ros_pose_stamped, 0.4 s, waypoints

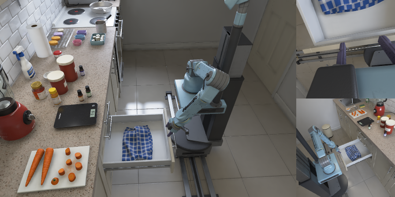R 278 341 634, 42 0 -91, 1 -100 0, 72. Base. Camera 460 1219 1763, -4 -74 -67, -100 5 0
pose: {position: {x: 0.2778, y: 0.3410, z: 0.6340}, orientation: {x: 0.976, y: 0.007, z: 0.218, w: 0.001}}
gripper: {position: 0.0720}
base: {forward: 0.0000, left: 0.0000, turn_left: 0.000}

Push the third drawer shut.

pose: {position: {x: 0.2262, y: 0.3138, z: 0.5890}, orientation: {x: 0.970, y: 0.003, z: 0.244, w: 0.002}}
base: {forward: 0.0000, left: 0.0001, turn_left: 0.000}
